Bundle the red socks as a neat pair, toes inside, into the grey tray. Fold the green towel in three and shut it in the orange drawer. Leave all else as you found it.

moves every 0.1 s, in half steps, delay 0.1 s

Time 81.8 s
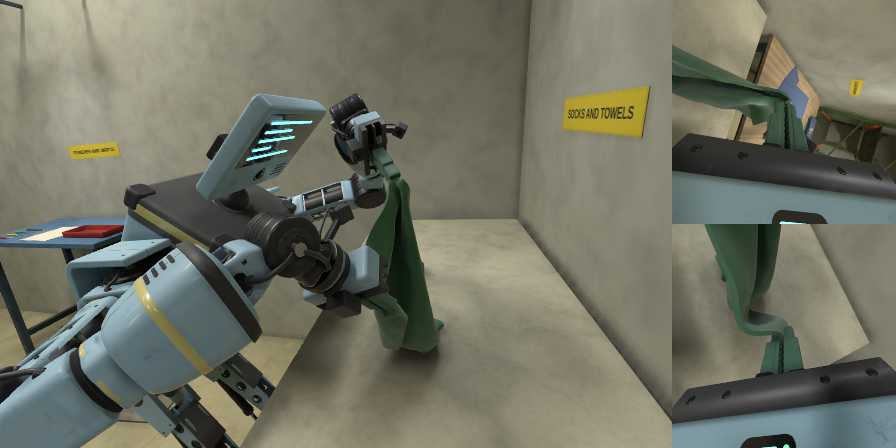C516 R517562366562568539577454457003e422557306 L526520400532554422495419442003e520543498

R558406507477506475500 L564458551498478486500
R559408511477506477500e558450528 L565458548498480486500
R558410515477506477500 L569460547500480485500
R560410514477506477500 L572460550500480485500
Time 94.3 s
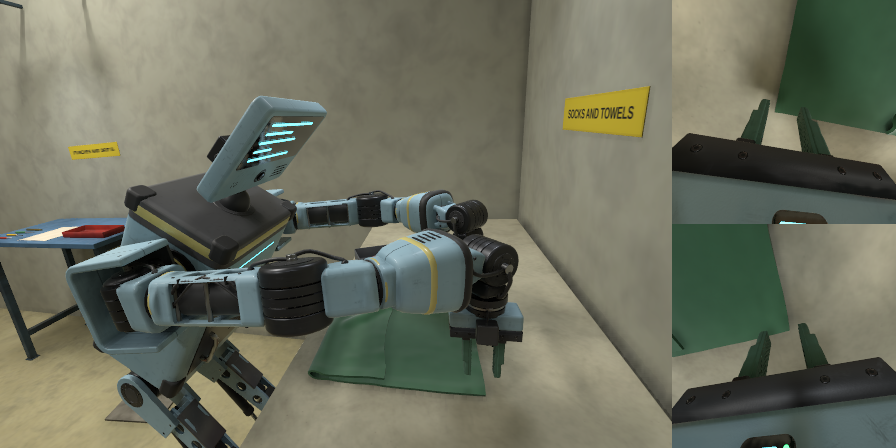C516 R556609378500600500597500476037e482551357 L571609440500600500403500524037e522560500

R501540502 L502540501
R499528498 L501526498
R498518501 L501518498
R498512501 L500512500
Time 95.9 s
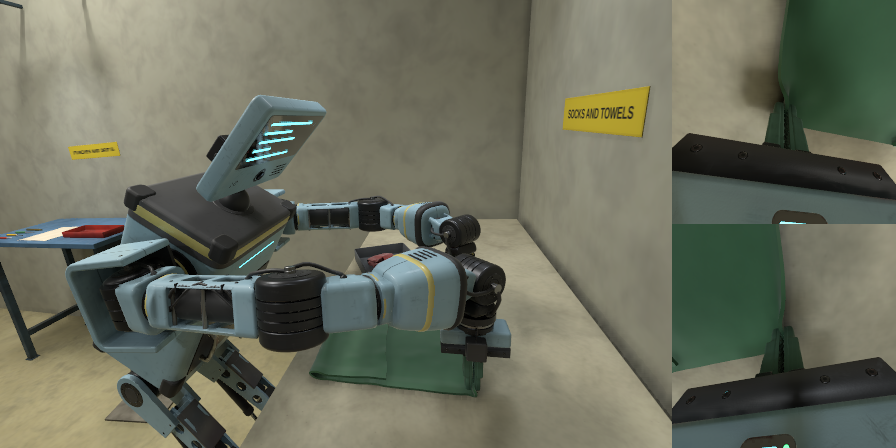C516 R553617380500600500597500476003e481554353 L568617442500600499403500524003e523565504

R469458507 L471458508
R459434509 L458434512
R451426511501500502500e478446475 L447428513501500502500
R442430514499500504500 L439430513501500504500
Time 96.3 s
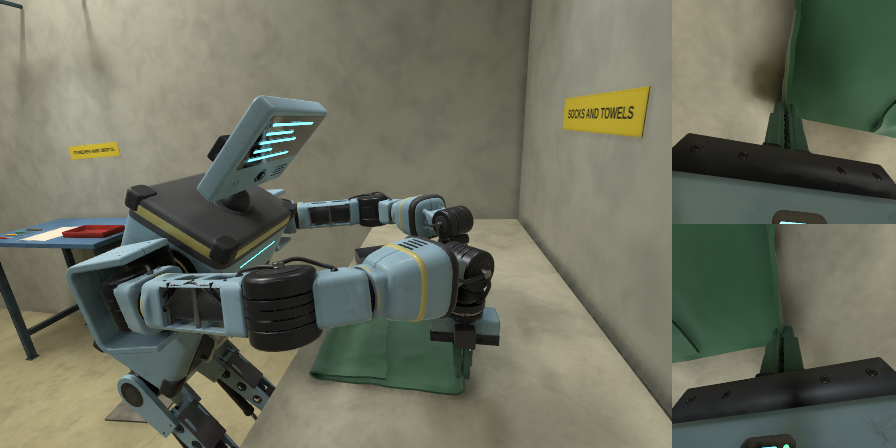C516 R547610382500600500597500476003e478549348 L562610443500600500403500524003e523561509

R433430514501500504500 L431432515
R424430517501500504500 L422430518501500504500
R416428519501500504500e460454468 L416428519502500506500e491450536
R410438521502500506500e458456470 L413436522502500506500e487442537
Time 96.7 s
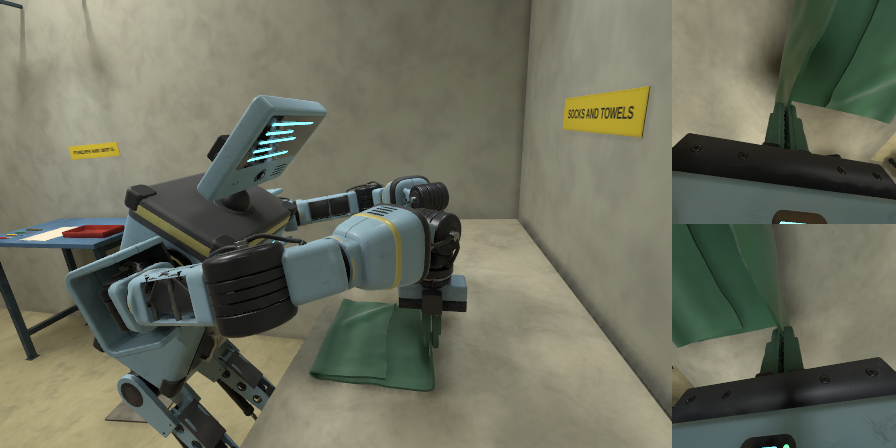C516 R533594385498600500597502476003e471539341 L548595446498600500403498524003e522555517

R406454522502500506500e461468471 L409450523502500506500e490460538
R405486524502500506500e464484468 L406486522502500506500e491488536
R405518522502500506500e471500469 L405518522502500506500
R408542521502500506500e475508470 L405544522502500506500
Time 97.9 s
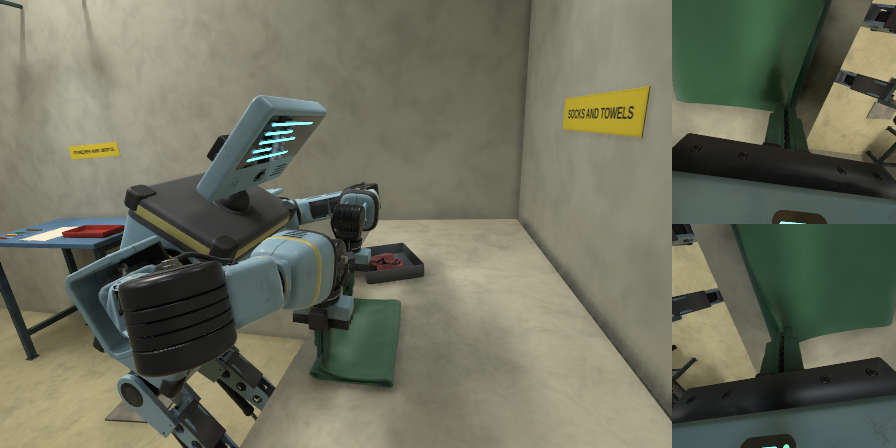C516 R483609397490599502597510476003e458539327 L497609458491600502403490524003e519558533

R490510501500500500519 L490512501501500502516
R492498500 L494500502
R490496503 L490496503
R483494505 L483494505
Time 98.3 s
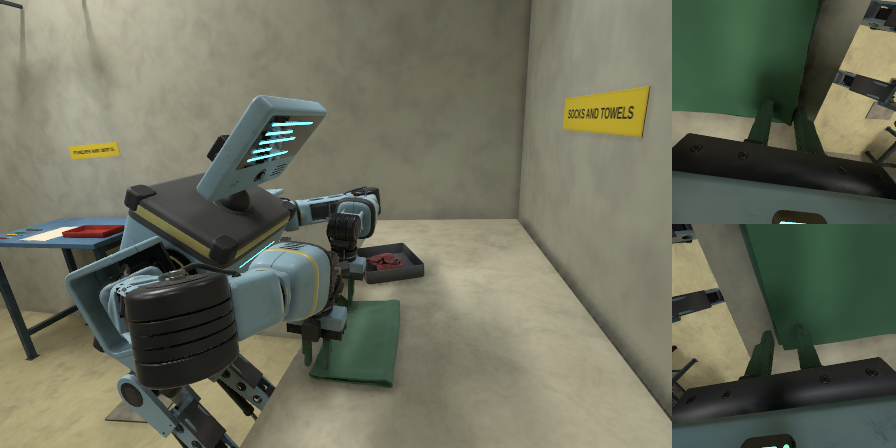C516 R480614397490599502597510476028e458542326 L494613459490599502404489524028e519561532

R474490505 L475490507
R471482506 L471482508e499484498
R471470508 L471470508e499476496
R481440505 L481440505e499460502
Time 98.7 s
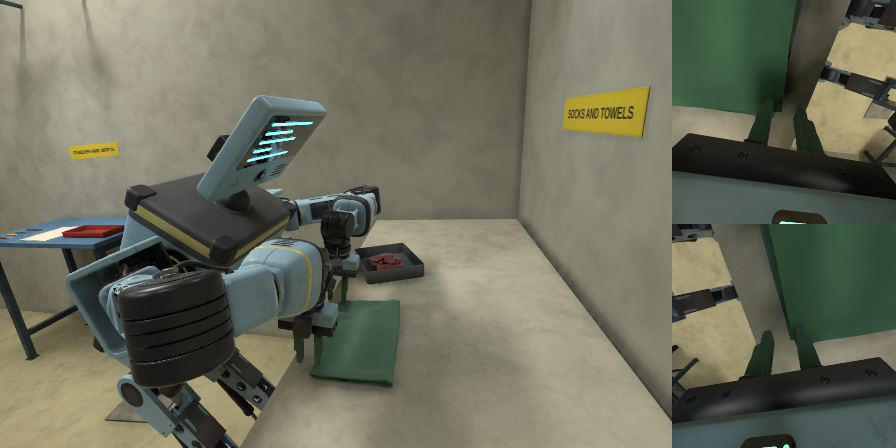C516 R475611399490599502596510476028e457540326 L489611460490599502404489524028e519559532

R494420502e485478500 L493420504e495450504
R500444500e486472502 L499442502
R500482500501500502500e492480502 L501480502
Re499492502
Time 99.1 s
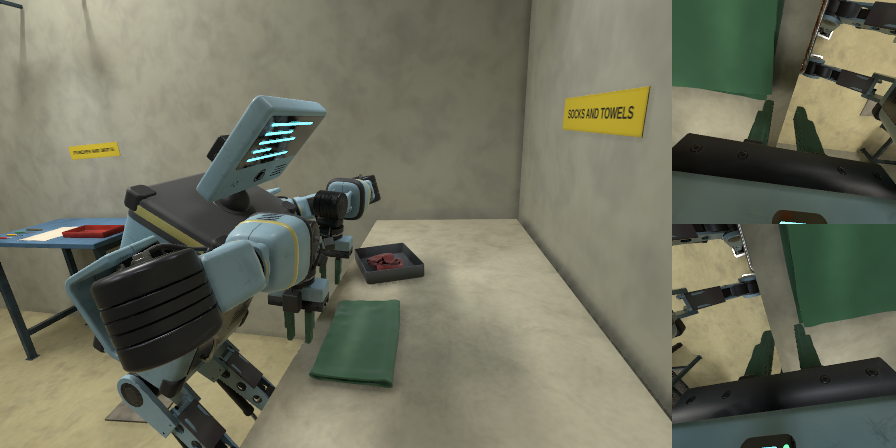C516 R473598399490600502597510476028e454534325 L487598461490599502404490524028e519551532

L502500499
hold
B494500500
B484500500
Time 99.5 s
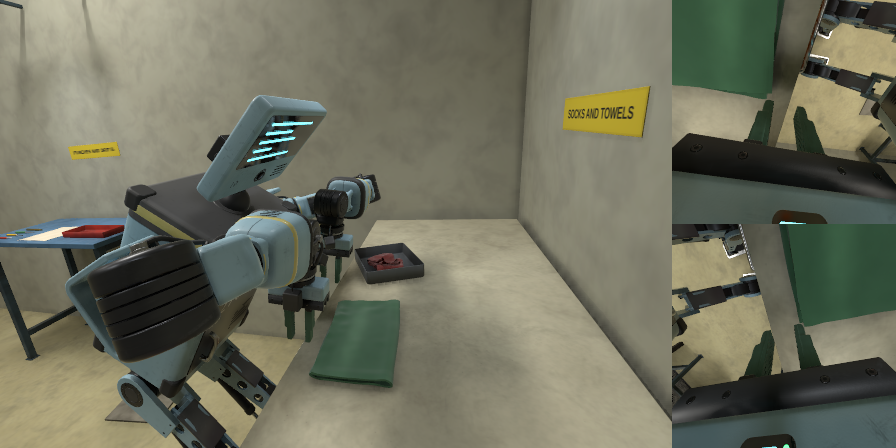C516 R473598399490599502596511476028e454533326 L487597461490599502404489524028e519550532

R496498501 B473501499
B462501499
B452501499
B445501500
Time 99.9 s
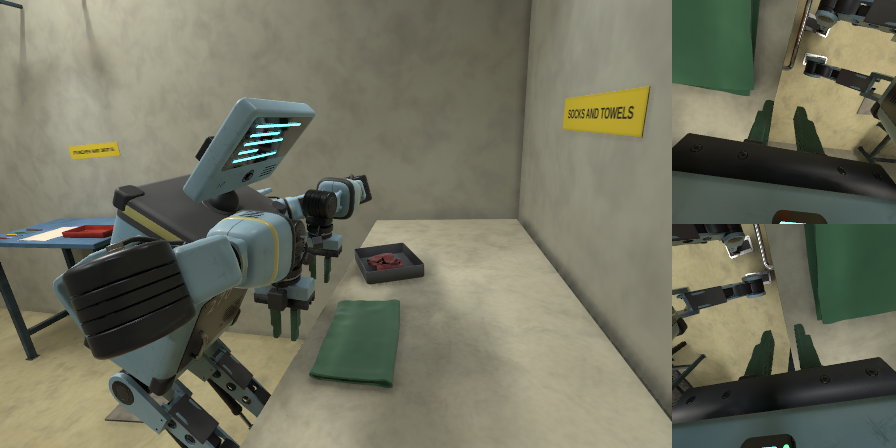C516 R463598402489599502596511476028e443533329 L477598464489599503404489524028e509550535

B439501499
B436501499
B433501499
B433501499
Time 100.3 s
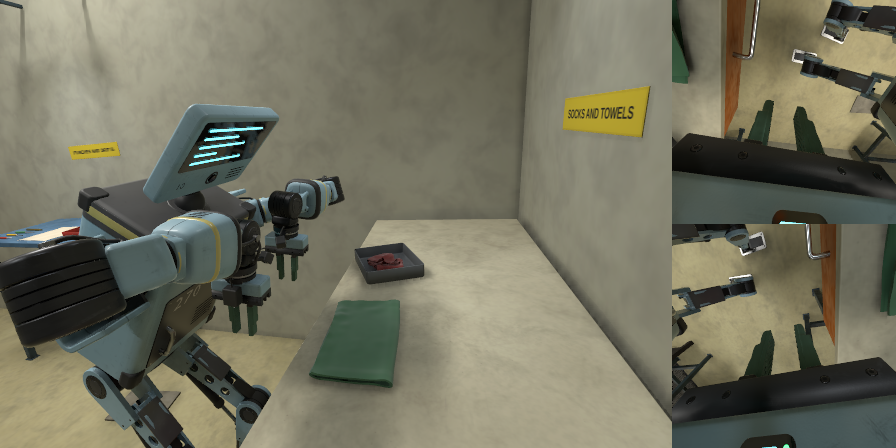C516 R438598409490599502596511475028e419533336 L453598471490599503404489525028e485550542

B436501499
B439501499
B446501499
B455501499
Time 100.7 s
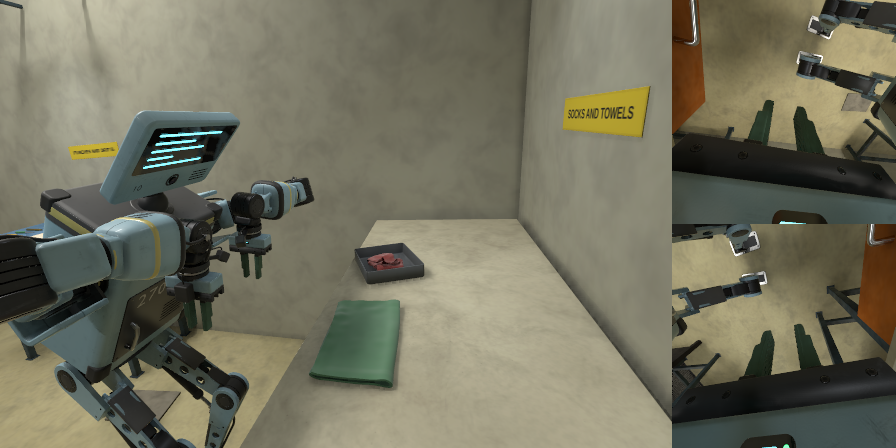C516 R411598417490599502596510475028e392533344 L426597479490599502404489525028e458550550

B464501500
B474500500
B485500500
hold
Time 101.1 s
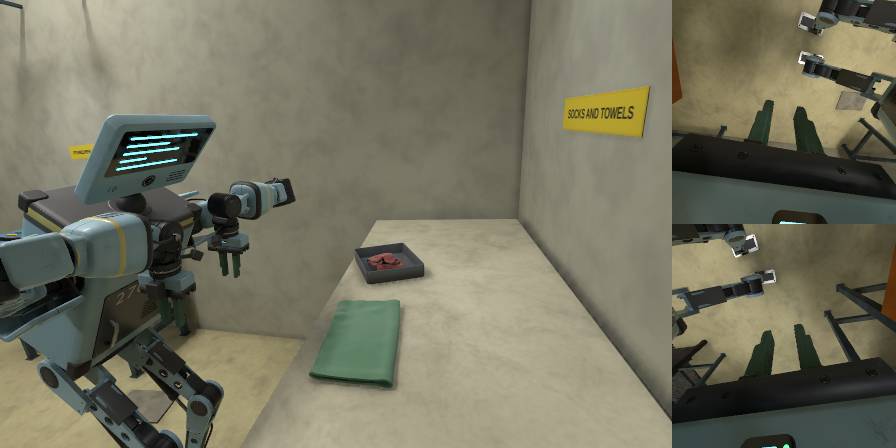C516 R395598422490599502596510475028e376533349 L410597484490599502404490525028e442550555

hold
hold
hold
hold
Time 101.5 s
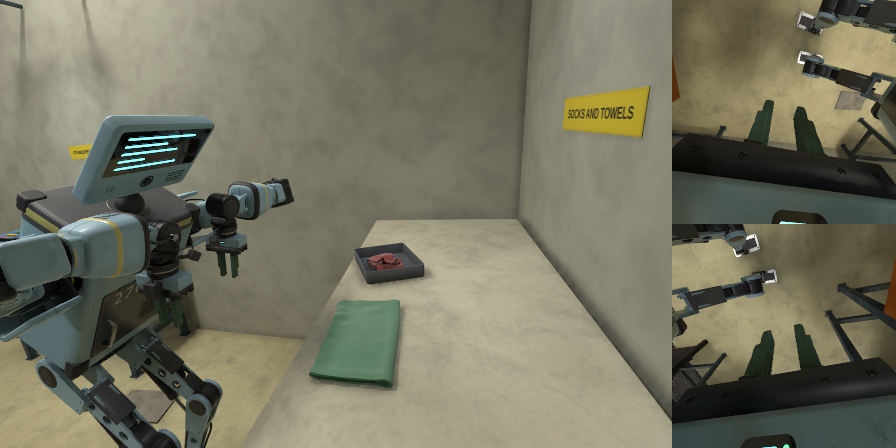C516 R395598422490599502596511475028e375533349 L409598484490599503404489525028e441550555

hold
hold
R521510507498500492522 L520496498499500498527
R539522514496500485500 L541492499
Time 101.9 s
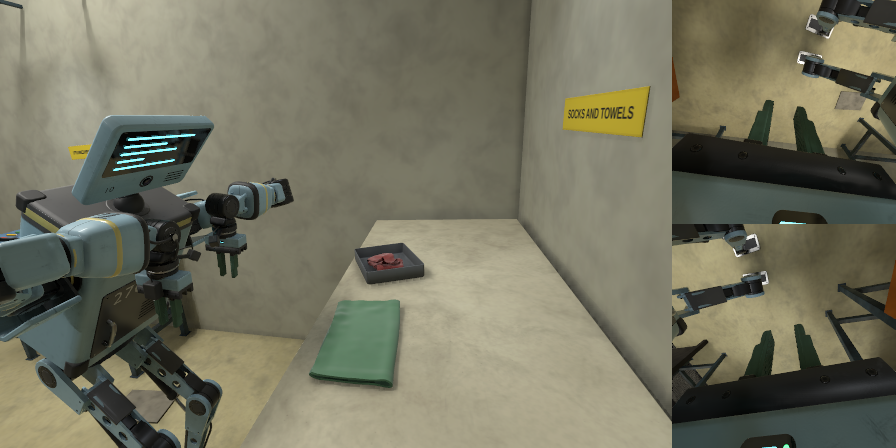C516 R394598422490599502596511475028e375533349 L409598484490599503404489525028e441550555

R558532521493500477500 L562490499499498498500
R571536523494500471500 L576490497499498496500
R580538525493500469500e541500542 L586488496498500494500
R584542526493502467500 L591488497498500494500
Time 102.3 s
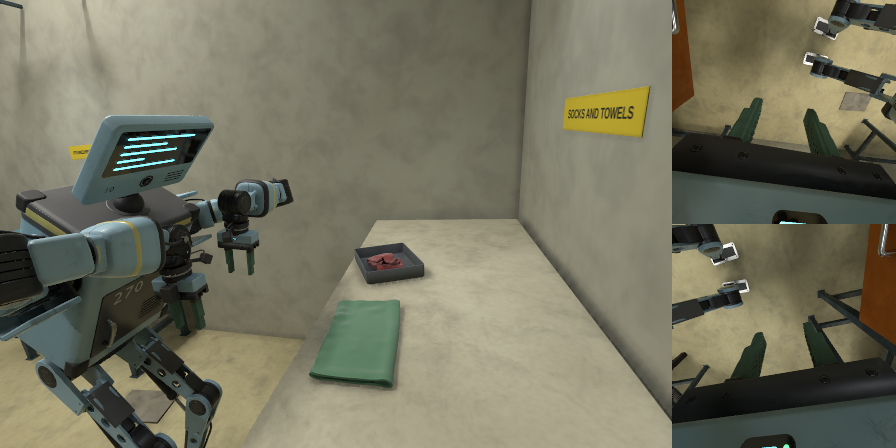C516 R406604426505600498597494475050e382534355 L421595484492600502403491524055e440551558

R586544525492502465500 L591492492498498494500e500494500
R585544528491500463500 L589496485498498494500
R585540530492500465500 L587496477500500494500
R586540531492500465500 L587498475500500494500
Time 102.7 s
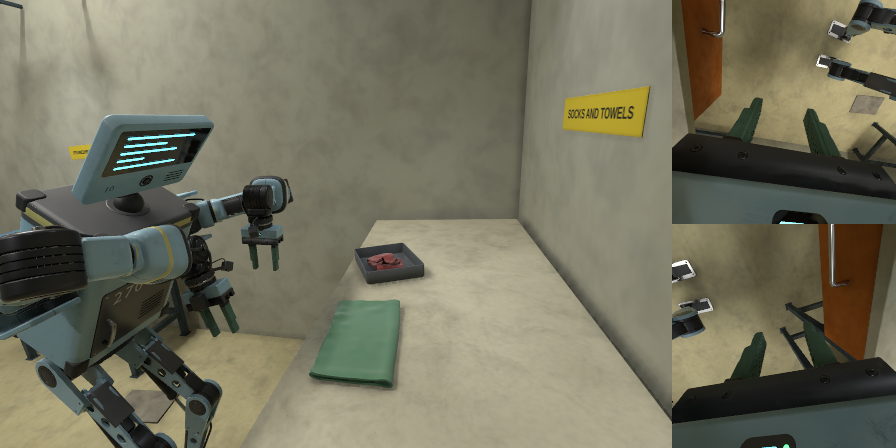C516 R424614432530595492592469475050e391536365 L441593482495600500403495524055e440551558

R588542531490500465500 L585500469498500494500
R588544531490502465500e542532567 L584504466498498494500
R584548524493502469500 L580506460498498494500
R581556512495500474500 L579506456498500494500
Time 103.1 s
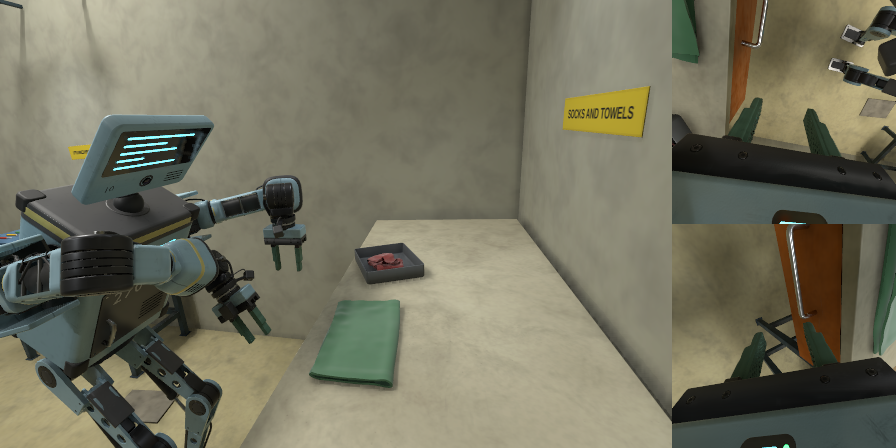C516 R442623438551584485581446478050e401543378 L459593476498600500403498523055e443552550

R572564498498500484500 L578508453498500494500
R566570489498500492500 L579512448498498494500
R554566486e510548514 L576514447498498494500
R546558487499498498490e506538513 L575518449498500494500e503498422
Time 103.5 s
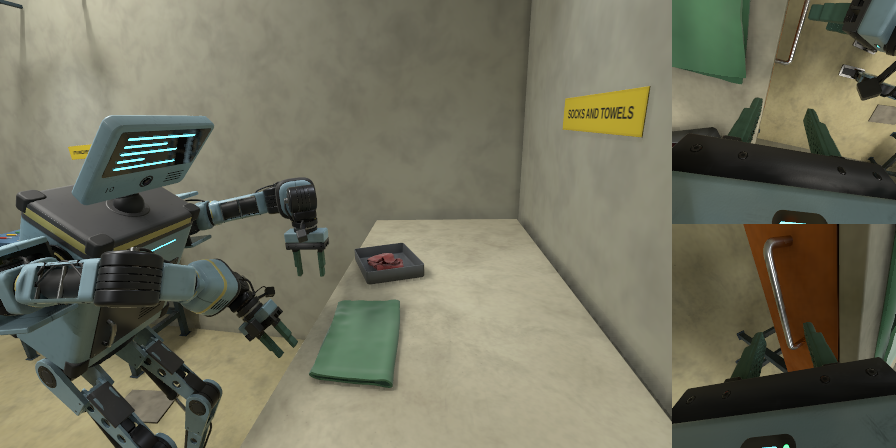C516 R458636439561577482574436479050e406554385 L476595466501600499403501522055e444553536

R535542490 L570528453498500494500
R527530492502500499471 L559536458498500494500
R515522496 L533548476
R512512497 L514542492499500496500
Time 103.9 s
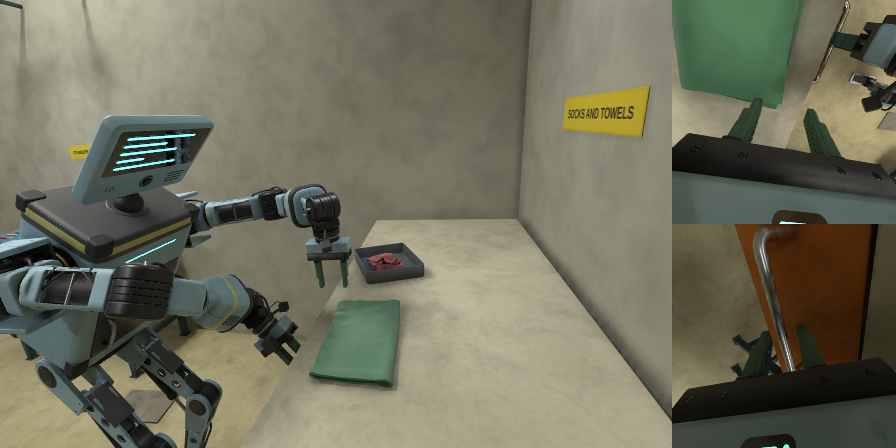C516 R466646437562577483574436479025e407561387 L490601457504600499403504522055e444554520

L502526499
hold
R488500503501500502500 L499500498
R476500505501500504500
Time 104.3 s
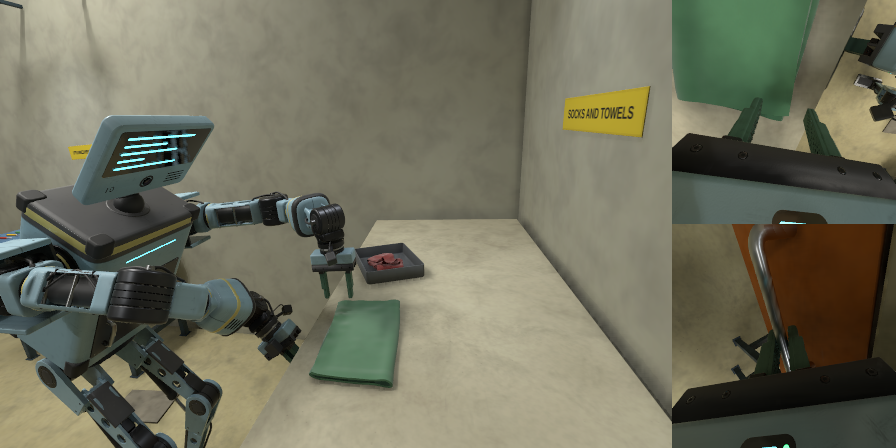C516 R468648436562577483574436479012e407562388 L492607456505600498403505522055e444557519

R451500512503500510500
R430502518504500515500e498486494
R407502525506500521500
R393502527505500524500
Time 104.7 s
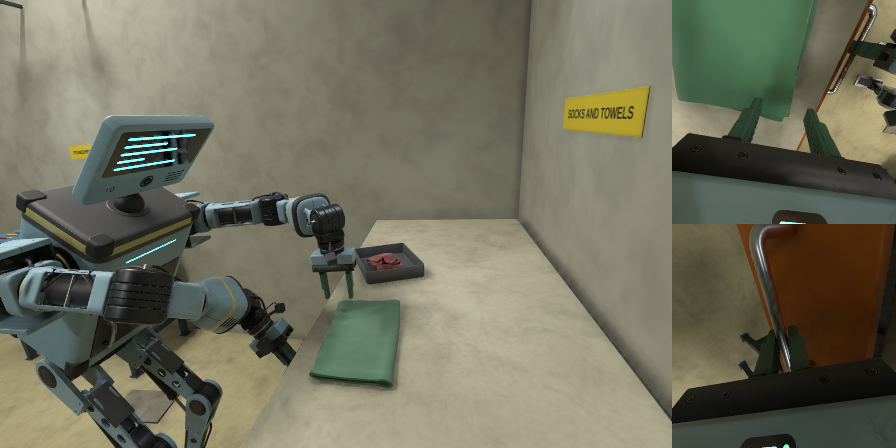C516 R459647439557581484578441478013e406561386 L492607456505600498403505522055e444557519

R384502529505500526500e497492490
R384502529507500525500e498492494
R382500532508500527500
R383500534506500527500
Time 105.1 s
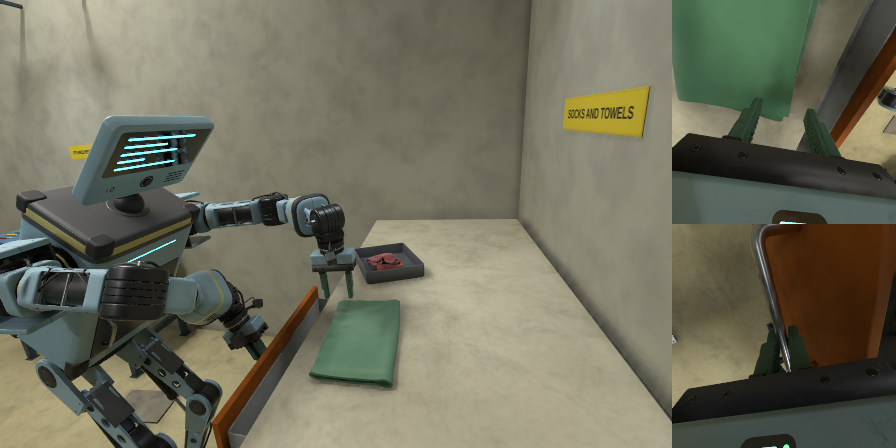C516 R436647445543590489586456476013e406559385 L492607456505600498403505522055e444557519

R387498535507500525500
R395496534507500523500e504508515
R401496531507500523500e504508515
R410498526506500521500e504512513
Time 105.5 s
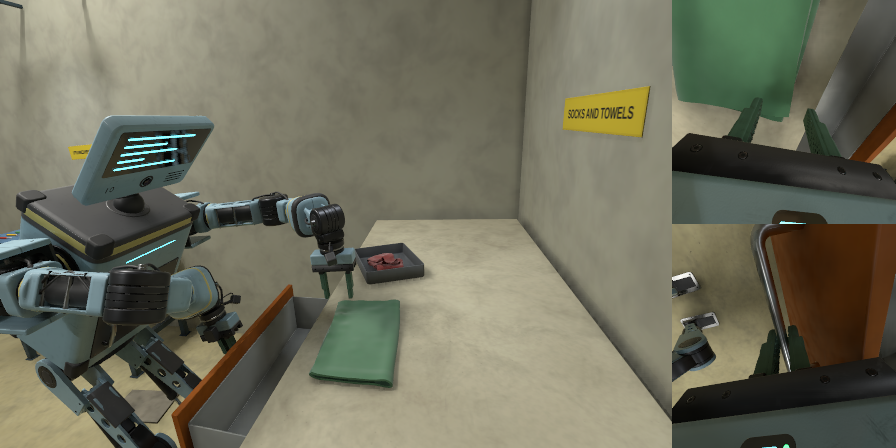C516 R413647451526596493593473474013e406561386 L492607455505600498403505522055e444557519

R423498522505500517500
R440498517504500513500
R458500512503500510500
R471500508502500508500
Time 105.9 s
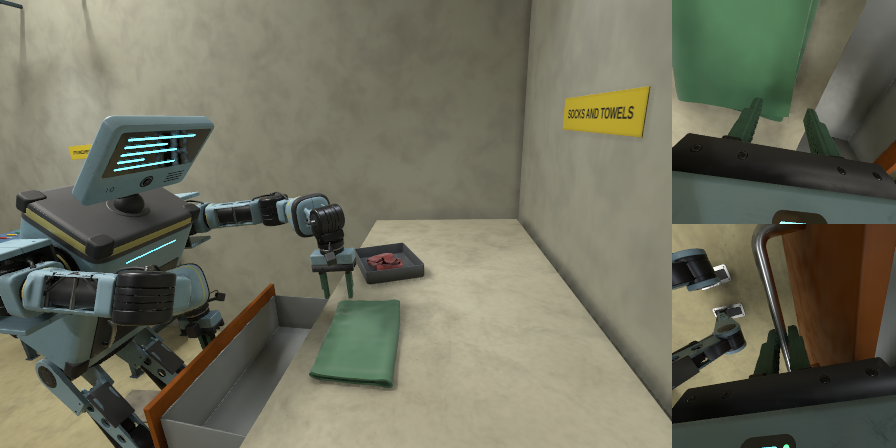C516 R397646456514599496595486473013e407563389 L492607456505600498403505522055e444557519

R483500505
hold
hold
hold
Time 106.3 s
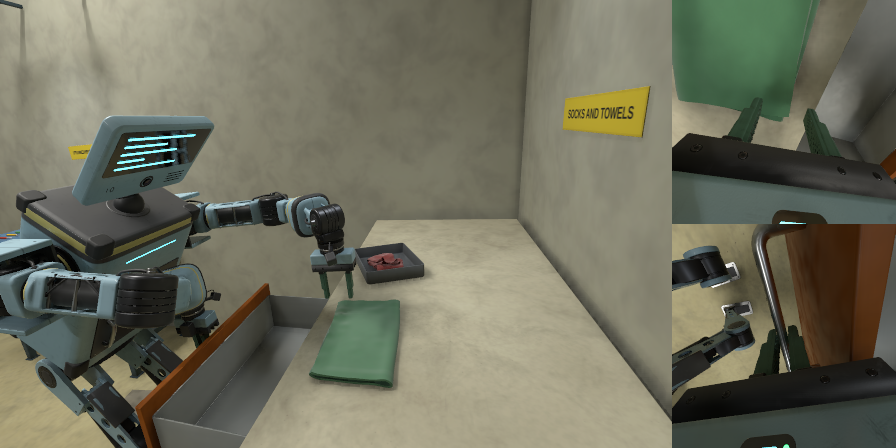C516 R393646457510599497596489473013e407565389 L492607456505600498403506522055e444557519

R500500500500500500521
hold
hold
hold
R500494500
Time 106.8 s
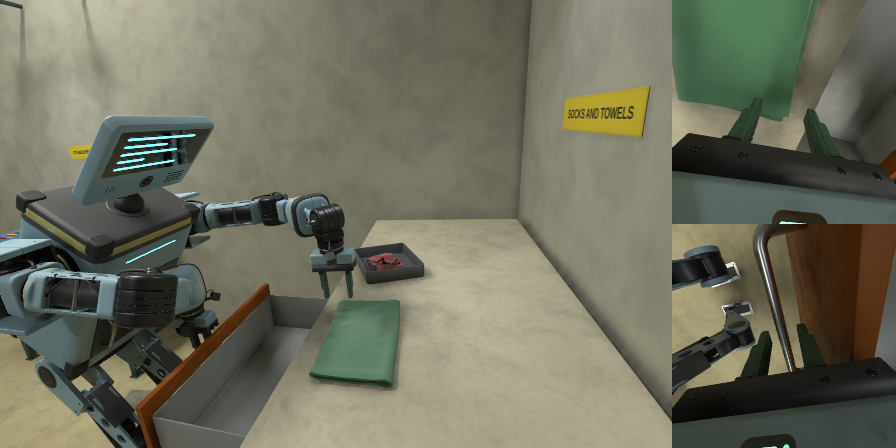C516 R392646457510599497596489473034e407565389 L492607456505600498403506522055e444557519

R498482501
R498452494
R496412480
R501386468e479416454
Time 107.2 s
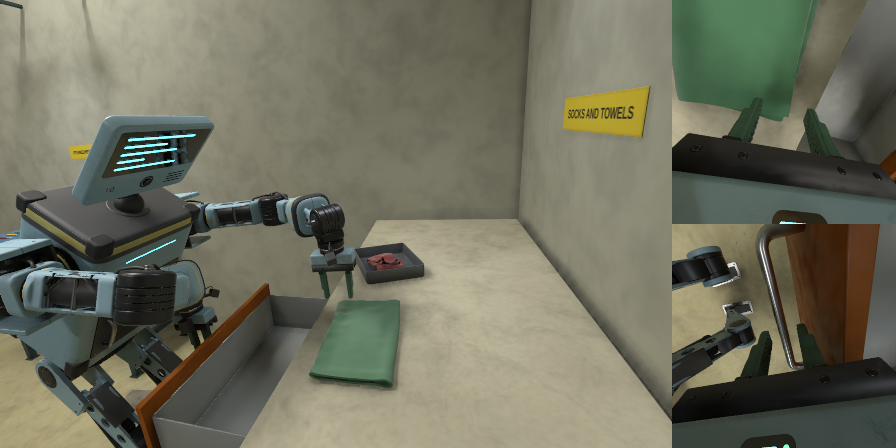C516 R392641457510599497596489473034e407562388 L492607456505600498403505522055e444557519

R510380462e469410444 Le500496500
R531394456499500502521
R561414445499498502500
R588440437501498502500
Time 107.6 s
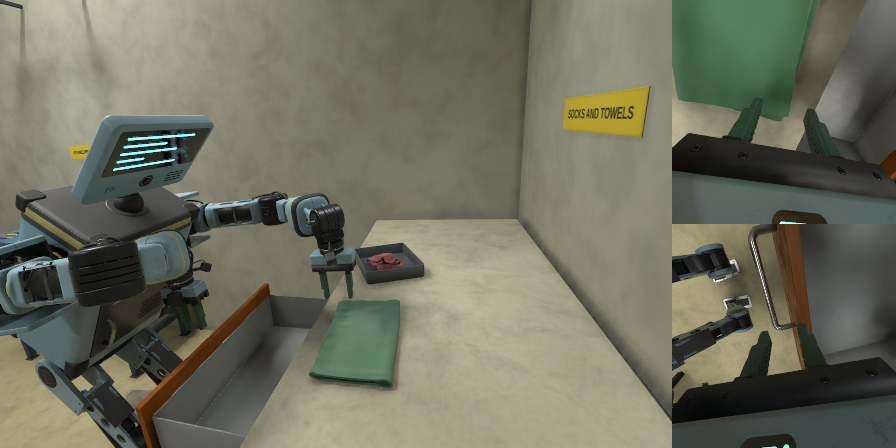C516 R395617449510599497596489473042e401545376 L492607456505600498403506522055e444557519

R604462435501498502500
R608474436501498504500e468500455
R610476435
R608474436498498501500
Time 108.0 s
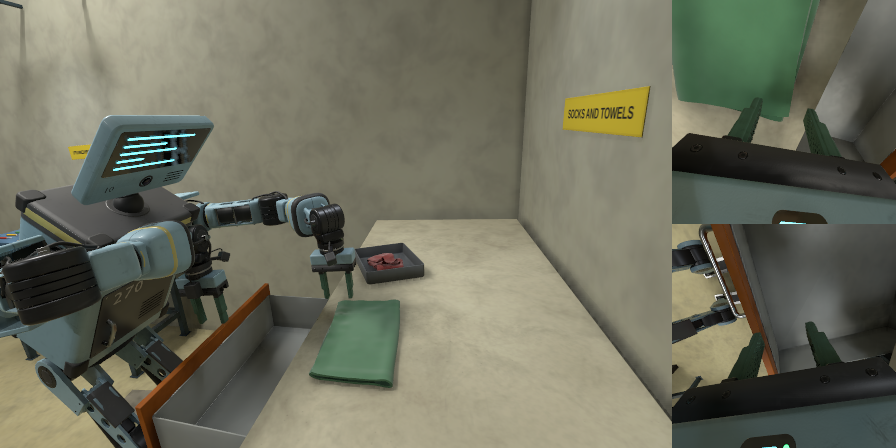C516 R416607436508600498596492475055e392543362 L492607455505600498403506522055e444557519

R608474436498498501500
R610476435501498502500e502504501
R610478435501498502500e507500509
R610484435
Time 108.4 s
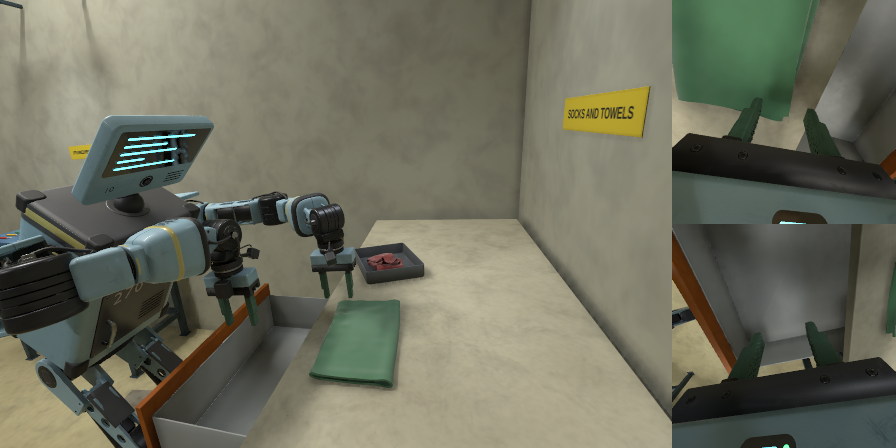C516 R439601421506600499597494476055e390544360 L492607456505600498403506522055e444557519

R613494436498498501500
R614510442
R610530454e541528557
R596540466e539528562
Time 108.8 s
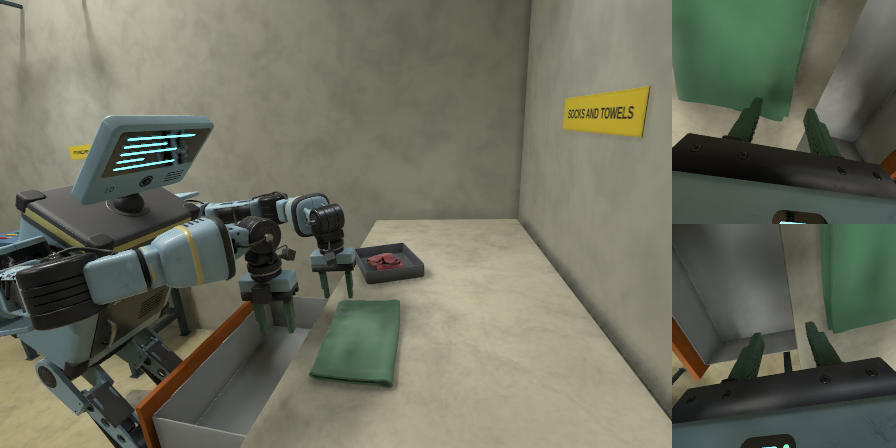C516 R463600408504600499597496478055e396547366 L492607456505600498403506522055e444557519

R579542477e535528563
R552532487
R524514495
hold
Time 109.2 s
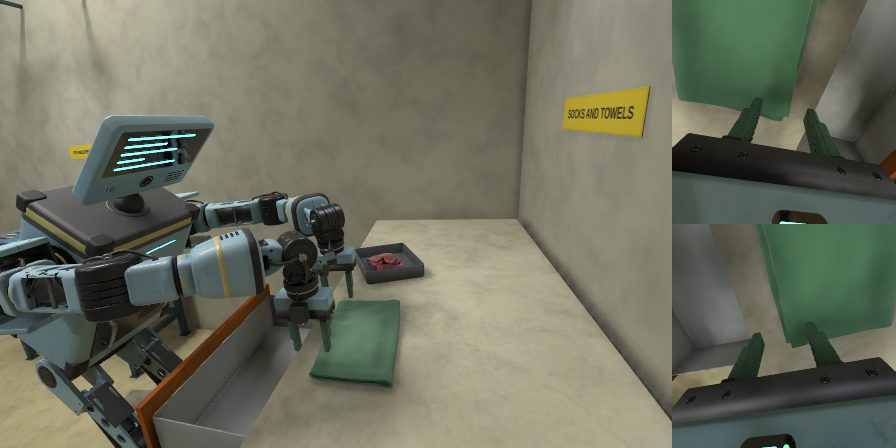C516 R479607402504600499597495478055e403553379 L492607456505600498403506522055e444557519

R501500502499500498500
hold
hold
hold
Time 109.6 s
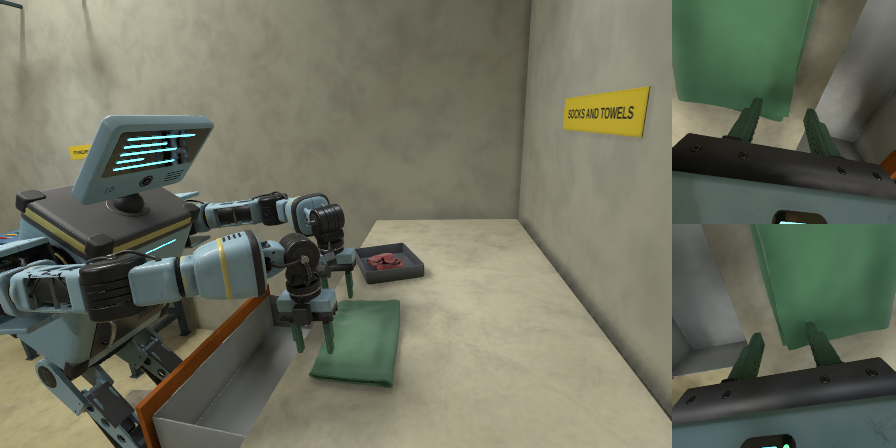C516 R480608402505600499597495478055e403553379 L492607456505600498403506522055e444557519

R502500501
hold
hold
R500500500
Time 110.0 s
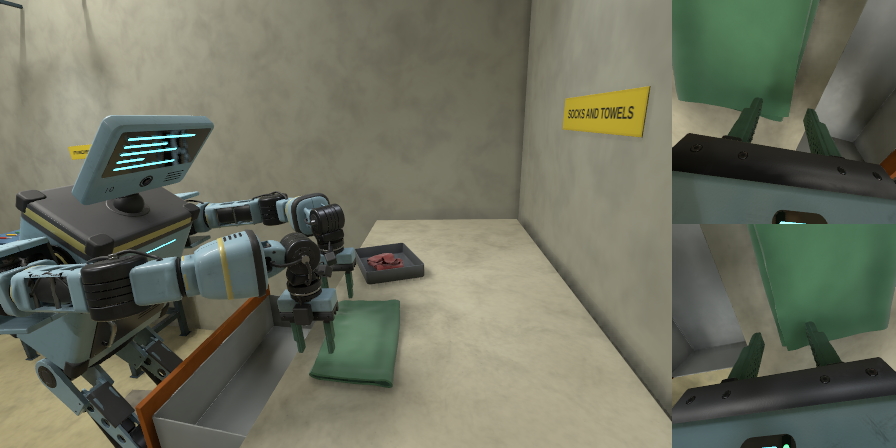C516 R480608402505600499597495478055e404553380 L492607456505600498403506522055e444557519

hold
R500502500 L500504500
R503520497 L503522497
R505540494 L505540494
R505546494 L503546495
R501538498 L501538498
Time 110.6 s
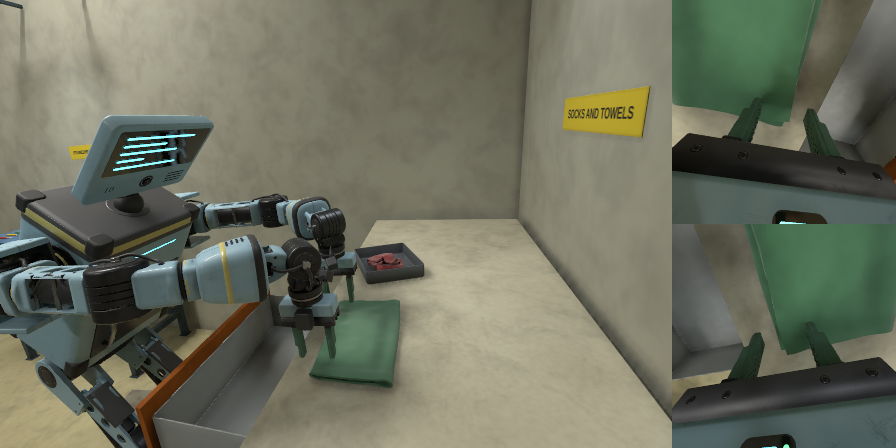C516 R481612401505600499597495478055e404555380 L493611455505600498403505522055e444559518

R500526500 L500526500
R498520501 L498518501
L500514500
R500516500501500502489 L502512499501500502489
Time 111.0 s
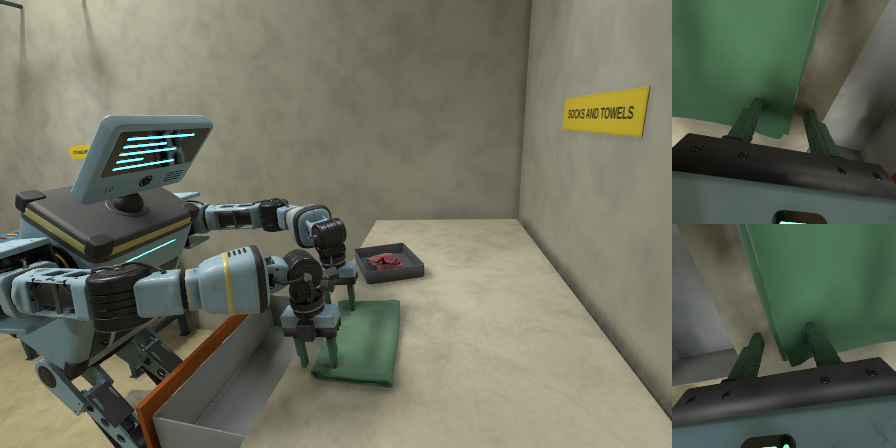C516 R481617401507600498597493478055e404558380 L493616455506600498403506522055e444562518

R504516499 L504512499501500502500
R510514497501498502479 L510512497500500500478
R510514499500498500500 L512512499499500498500
R510516499499500498490 L514512498501500496468
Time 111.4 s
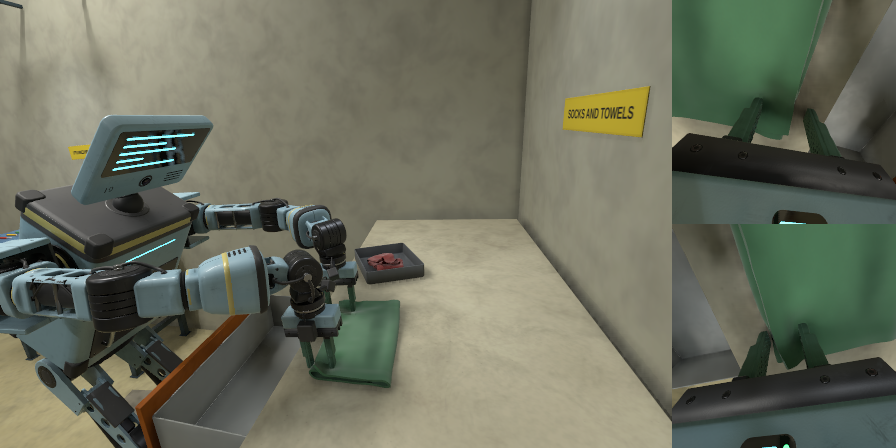C516 R482617401508600498597491478033e404558380 L493617454507600498403507522055e444562517

R513514496499500498500 L512510499501500498500
R512514497500500500490 L510510497500500500490
R513514496500500500490 L512512497500500500490
R512516499501500502492 L514510498501500502490
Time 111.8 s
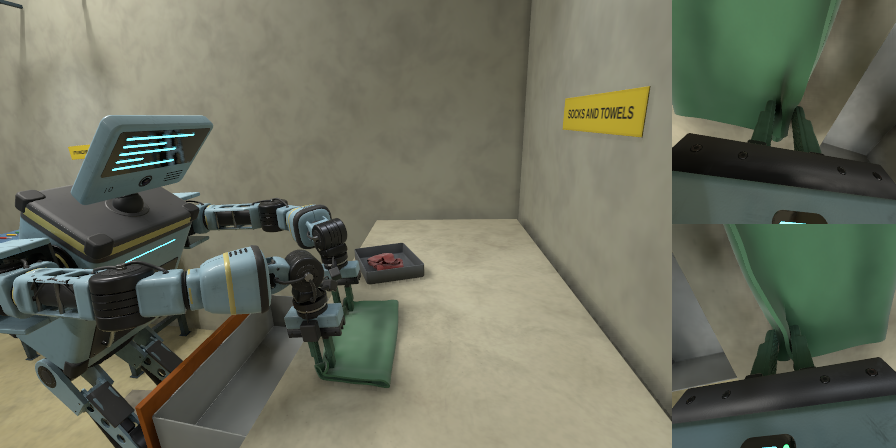C516 R485616400511599498597489478016e405559381 L496616454511599497403511522023e444562517

R512516497501500502492 L510510497501500502493
R510516497501500502495 L510510497501500502493
R508516498498500501495 L508510498501500502495
R503512497 L504508501501500502495
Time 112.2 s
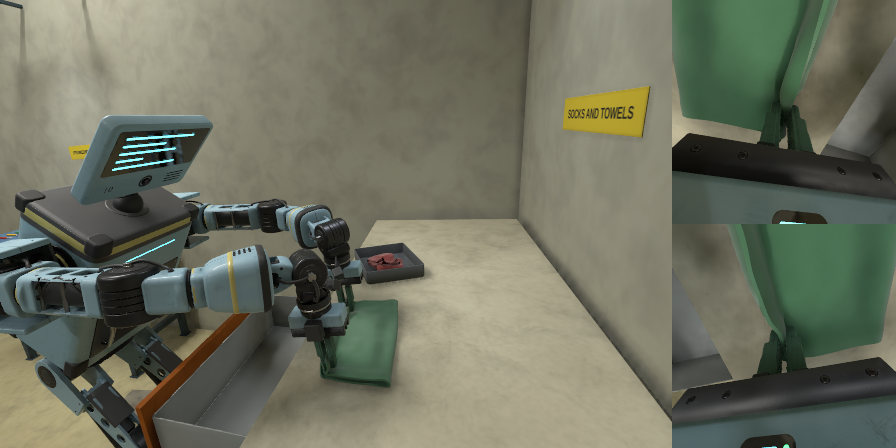C516 R486616400511599498597489478007e406559384 L498616453511599497403511522010e443562514

R499494498500500500500 L502490501500500500495
R498472499 L501468504500502500500
R496444499499502498500e492464488 L499442504500502500500
R491422505e493450491 L493422504499502498500
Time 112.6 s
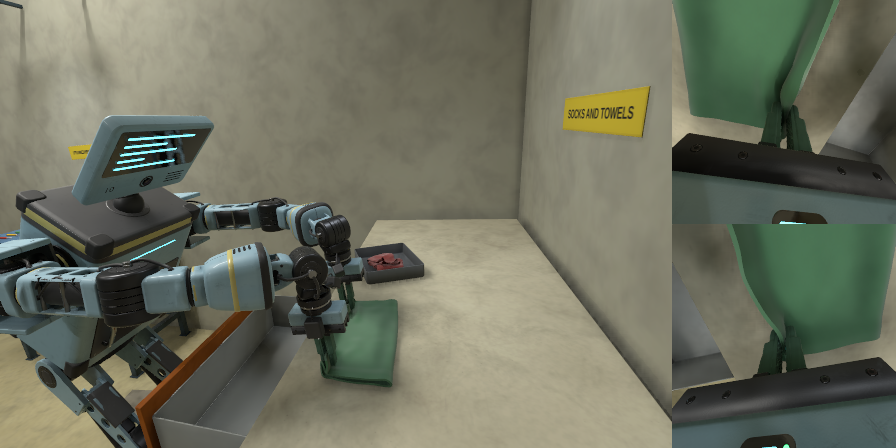C516 R487614400511599498597489478007e405558383 L498613453511599497403511522009e443560515

R484414509499502496500 L485412506499502496500
R477416513499502496500 L479414512499502496500
R466420518499502496500 L470420517499502498500
R453428524499502498500 L459428524499502498500
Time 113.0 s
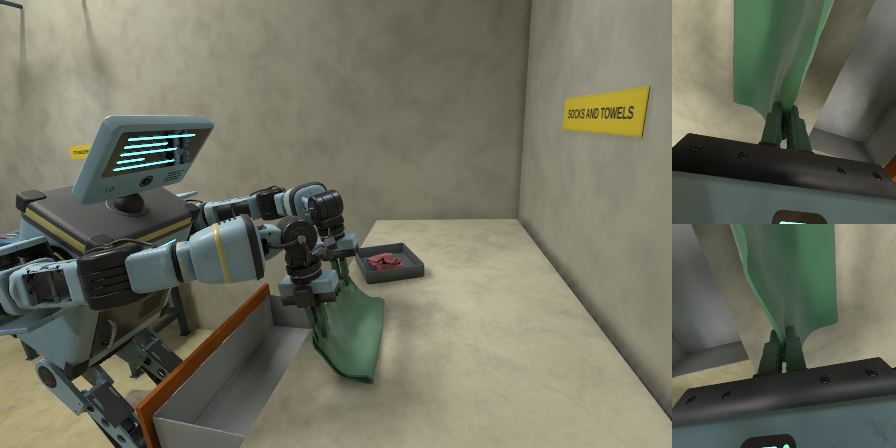C516 R483597402513599497596486476007e403547380 L496596455513599496404514523009e443551519

R441436527499504498500e469452463 L448436529499502498500
R434448531 L440446532499504498500
R434456531499502498500 L438456530
R436460531499502498500 L442462529499502498500
